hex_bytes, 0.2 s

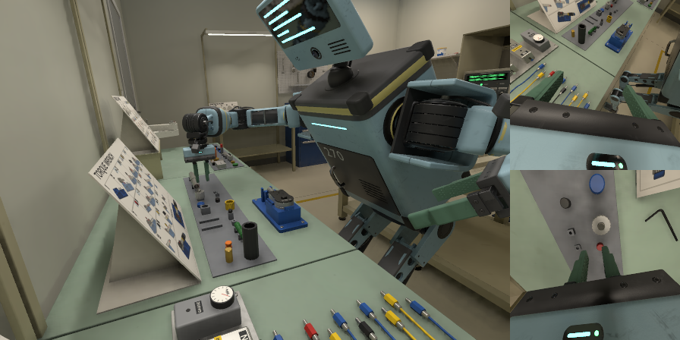R -217 299 933, 0 100 1, -94 0 -33, 26. L 253 173 352, -57 58 59, 72 1 69, 110. Base. Camera 368, -2 28 96, 100 6 0

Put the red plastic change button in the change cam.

78585E8ED800800800C3F800800800800800800000800800800
